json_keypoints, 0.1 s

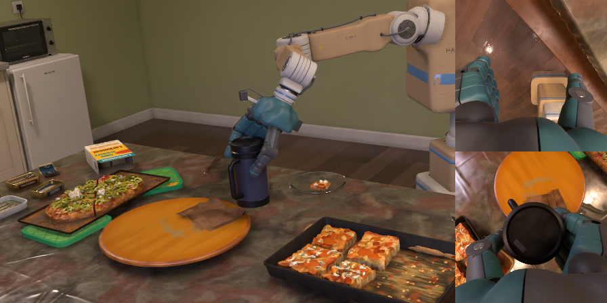R 426 -808 191, 8 -55 -83, -99 -14 -1, 79, tips 0 -51 180, 43 53 183, 14 53 183, -14 53 183, -43 53 183. L 652 241 94, -2 0 -100, 0 -100 0, 156, tips 0 97 180, 43 -93 183, 14 -93 183, -14 -93 183, -43 -93 183. Camera 1952 -1021 728, -95 10 -31, 13 99 -9
{"right": {"points": [415.8, -741.9, 290.1, 474.6, -801.2, 190.9, 377.0, -815.1, 190.3], "thumb": [0.0, -51.1, 179.8], "index": [42.7, 53.4, 183.4], "middle": [14.2, 53.3, 183.4], "ring": [-14.2, 53.5, 183.4], "little": [-42.7, 53.3, 183.4]}, "left": {"points": [654.0, 240.8, 214.3, 651.6, 152.8, 94.2, 651.6, 329.2, 94.5], "thumb": [0.0, 96.6, 180.2], "index": [42.7, -93.4, 183.4], "middle": [14.2, -93.4, 183.4], "ring": [-14.2, -93.4, 183.4], "little": [-42.7, -93.4, 183.4]}}

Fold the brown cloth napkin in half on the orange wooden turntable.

{"right": {"points": [399.2, -774.4, 291.6, 448.8, -837.5, 192.9, 365.1, -846.5, 192.5], "thumb": [0.0, -26.8, 175.2], "index": [42.7, 42.1, 182.5], "middle": [14.2, 43.1, 182.4], "ring": [-14.2, 42.2, 182.5], "little": [-42.7, 42.1, 182.5]}, "left": {"points": [654.1, 240.8, 214.3, 651.7, 152.9, 94.1, 651.7, 329.3, 94.6]}}
